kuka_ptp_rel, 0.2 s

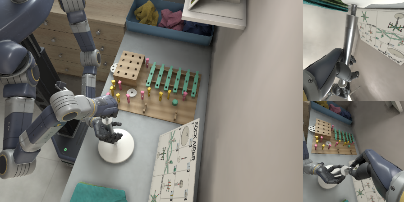R joints 69 70 -52 115 95 -97 -14, 385 -227 1129, 0 0 -100, 57 82 0, 0, tips 15 35 124, 18 52 126, 6 45 63, -10 43 56, -22 42 51. L joints -56 22 -22 48 -128 -63 10, 415 -217 981, 74 13 66, -30 94 15, 29, tips 15 -25 124, 21 -69 125, 4 -69 125, -13 -69 122, -27 -72 109. Torso joints 628. Base. Camera 623 -575 1893, -10 50 -86, 97 25 3

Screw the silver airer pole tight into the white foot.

R: PTP_REL {A1 -0.33, A2 -0.03, A3 -0.21, A4 -0.36, A5 -0.35, A6 0.19, A7 -0.15}
L: GRIP(29.5)
